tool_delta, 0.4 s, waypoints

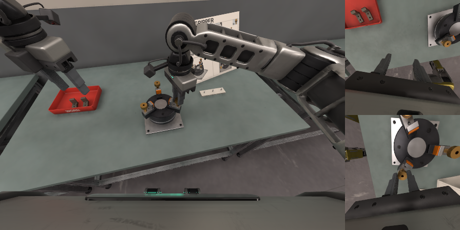R 21 313 291, 1 100 1, -48 0 88, 23. L -277 219 247, 0 100 0, 97 0 -24, 60. Base. Head 0 55. Camera 1308, 0 82 57, 100 0 0

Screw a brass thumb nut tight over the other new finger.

R501500500500500505477 B500500500
